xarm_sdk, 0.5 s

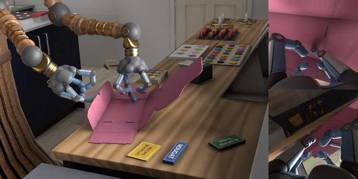R 559 -83 856, 64 34 -69, 61 32 73, 14, tips 0 0 179, 34 0 132, 0 34 133, -34 0 132. L 693 55 819, 11 -26 -96, -90 39 -21, 12, tips 0 -3 177, 35 0 132, 0 -35 132, -34 0 132. Base. Camera 1316 -1339 1411, -38 86 -34, 92 39 -5
right.set_servo_cartesian([559.3, -83.1, 856.1, 133.4, 0.3, 117.9])
right.set_gripper_position(62)
right.move_thumb(0.0, -0.1, 178.8)
right.move_index(34.4, 0.2, 132.3)
right.move_middle(-0.2, 33.7, 132.5)
right.move_ring(-33.9, 0.3, 132.1)
left.set_servo_cartesian([692.8, 55.3, 819.0, -167.6, -11.1, -115.9])
left.set_gripper_position(54)
left.move_thumb(0.0, -2.6, 177.0)
left.move_index(34.6, -0.3, 131.8)
left.move_middle(0.2, -34.7, 132.0)
left.move_ring(-34.3, 0.1, 131.8)
base.move(0.0, 0.0, 0.0)

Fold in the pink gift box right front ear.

right.set_servo_cartesian([564.9, -115.9, 856.2, 134.4, 0.6, 124.1])
right.set_gripper_position(63)
right.move_thumb(0.0, -0.7, 179.0)
right.move_index(34.4, 0.3, 132.7)
right.move_middle(-0.3, 34.0, 132.8)
right.move_ring(-34.3, 0.3, 132.7)
left.set_servo_cartesian([687.4, 55.0, 804.3, -168.7, -11.4, -115.8])
left.set_gripper_position(185)
left.move_thumb(0.0, 27.4, 189.0)
left.move_index(34.0, 0.2, 132.1)
left.move_middle(0.2, -34.8, 132.4)
left.move_ring(-34.4, 0.1, 131.8)
base.move(0.1, 0.0, 0.0)
